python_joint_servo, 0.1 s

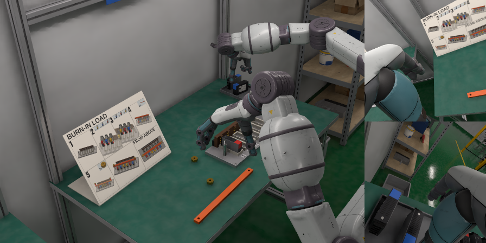R joints 130 49 -113 65 74 -109 133, 792 -606 110, -4 -4 -100, -53 -85 6, 76, tips 21 -8 153, 22 122 155, 9 55 93. L joints 92 71 -14 119 81 -109 34, 566 438 417, 0 0 -100, -100 0 0, 119, tips 21 14 152, 30 -130 154, 6 -130 154. Torso joints 401. Base. Camera 289 1453 1176, 32 -78 -54, -93 -36 -3
right.servo_j([2.275, 0.860, -1.975, 1.137, 1.300, -1.896, 2.322])
right.gripper.move(0.076)
right.move_thumb(0.021, -0.008, 0.153)
right.move_index(0.022, 0.122, 0.155)
right.move_middle(0.009, 0.055, 0.093)
left.servo_j([1.607, 1.242, -0.238, 2.074, 1.407, -1.903, 0.586])
left.gripper.move(0.119)
left.move_thumb(0.021, 0.014, 0.152)
left.move_index(0.030, -0.130, 0.154)
left.move_middle(0.006, -0.130, 0.154)
torso.move(0.401)
base.move(0.000, 0.000, 0.000)

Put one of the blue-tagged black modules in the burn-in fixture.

right.servo_j([2.272, 0.862, -1.973, 1.129, 1.293, -1.890, 2.319])
right.move_index(0.021, 0.124, 0.155)
left.servo_j([1.607, 1.243, -0.237, 2.074, 1.409, -1.903, 0.586])
